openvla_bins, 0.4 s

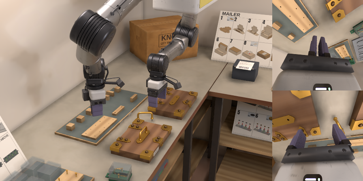R 93 40 1720, 1 90 43, -46 38 -80, 81. L -146 78 1476, 1 90 43, 30 40 -86, 9. Base. Camera 1648, -1 -90 -43

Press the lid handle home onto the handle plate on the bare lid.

107 135 106 129 225 174 219 128 128 128 128 128 128 26 128 128 128
